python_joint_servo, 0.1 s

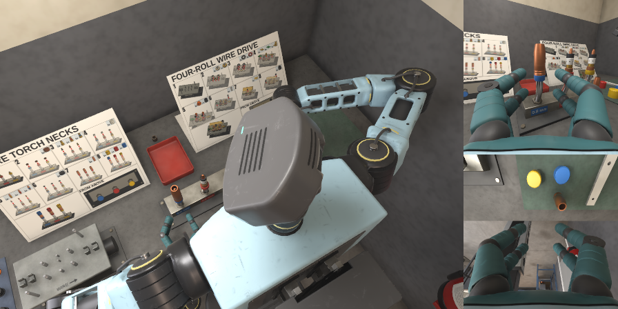R joints 75 70 -89 135 -89 90 -25, 280 -218 168, -26 1 -97, 0 -100 -1, 42, tips 19 -29 131, 19 29 131, -19 29 131, -19 -29 131. L joints 29 55 -121 111 -101 -92 -140, 290 150 120, 90 -38 22, -39 -92 0, 42, tips 19 29 131, 19 -30 132, -19 -29 131, -19 29 131. Torso joints 782. Base. Camera -88 165 1079, 45 -23 -86, -49 -87 -2
right.servo_j([1.311, 1.219, -1.553, 2.360, -1.552, 1.579, -0.434])
right.gripper.move(0.042)
right.move_thumb(0.019, -0.029, 0.131)
right.move_index(0.019, 0.029, 0.131)
right.move_middle(-0.019, 0.029, 0.131)
right.move_ring(-0.019, -0.029, 0.131)
left.servo_j([0.508, 0.960, -2.106, 1.935, -1.766, -1.597, -2.449])
left.gripper.move(0.042)
left.move_thumb(0.019, 0.029, 0.131)
left.move_index(0.019, -0.030, 0.132)
left.move_middle(-0.019, -0.029, 0.131)
left.move_ring(-0.019, 0.029, 0.131)
torso.move(0.782)
base.move(0.000, 0.000, 0.000)

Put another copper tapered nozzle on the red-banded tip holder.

right.servo_j([1.232, 1.360, -1.608, 2.340, -1.661, 1.503, -0.591])
right.move_thumb(0.019, -0.030, 0.131)
right.move_ring(-0.019, -0.028, 0.131)
left.servo_j([0.508, 0.960, -2.105, 1.934, -1.765, -1.597, -2.449])
left.move_index(0.019, -0.029, 0.131)
left.move_middle(-0.019, -0.028, 0.131)
